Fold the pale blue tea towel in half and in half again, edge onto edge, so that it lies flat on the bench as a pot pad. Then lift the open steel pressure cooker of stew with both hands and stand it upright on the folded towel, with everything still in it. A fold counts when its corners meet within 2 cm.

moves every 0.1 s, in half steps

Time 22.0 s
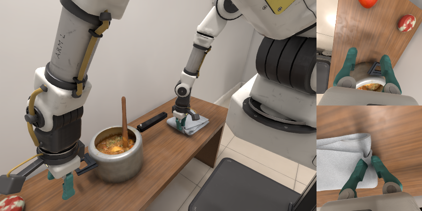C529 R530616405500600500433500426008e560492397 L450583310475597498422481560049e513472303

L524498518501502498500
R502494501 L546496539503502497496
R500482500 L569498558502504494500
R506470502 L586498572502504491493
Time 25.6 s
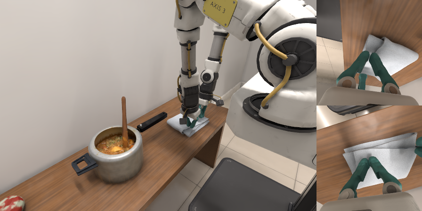C529 R556610419490599488434484427000e579482426 L541609399514598515426500567001e528483368

R503508503 L501512498
R505518504 L500526497
R506528505 L500542497
R505532504 L500546497
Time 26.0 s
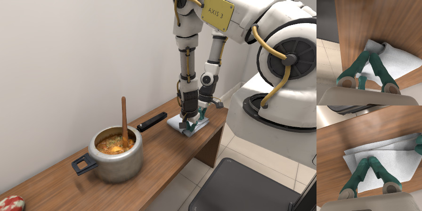C529 R557614420490599488434484427000e579485428 L540615399514598515426500567001e527487370

R503528503 L501538498
R502518501 L500522500
R500508500 L498508499
hold
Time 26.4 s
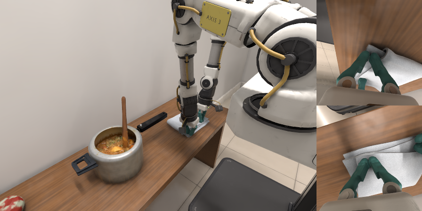C529 R557618420490599488434484427000e577489429 L540619399514598515426500567001e527493373

hold
L501500498
hold
R503500500
R504500501 L500502500
R506500502
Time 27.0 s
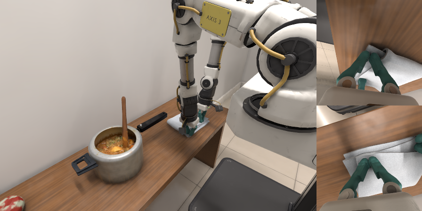C529 R557618420490599488434484427000e578490429 L540619399514598515426500567001e527493373

R509500505
R512500507
R515500510
R514500509
